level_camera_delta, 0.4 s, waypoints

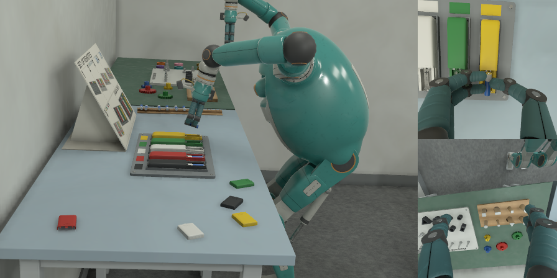R 106 307 2512, 0 100 0, -2 0 -100, 126, tips 0 -75 146, 12 74 147, -12 74 147. L -35 478 1719, -28 96 -1, -5 0 100, 4, tips 0 12 129, 12 -9 130, -12 -9 130. Base. Camera 537, 2 29 96, 100 -6 0

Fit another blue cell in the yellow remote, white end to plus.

R500500500500500500500 L501516496500499500496t500495497i500503499m500504498 B500500500
